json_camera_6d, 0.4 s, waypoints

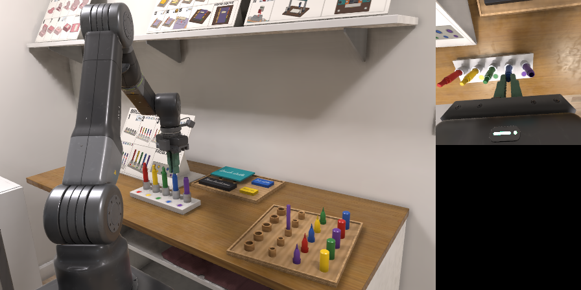R -149 83 1219, 4 96 26, 78 13 -61, 9. Base. Camera 529, -4 -96 -27
{"arm": {"position": [-0.149, 0.083, 1.219], "rotation": [0.624, -0.233, 0.746, 0.781, 0.133, -0.611], "gripper": 0.009}, "base": [0.000, 0.000, 0.000]}

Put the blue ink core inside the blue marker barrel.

{"arm": {"position": [-0.150, 0.088, 1.219], "rotation": [0.624, -0.234, 0.746, 0.781, 0.135, -0.610], "gripper": 0.007}, "base": [0.000, 0.000, 0.000]}
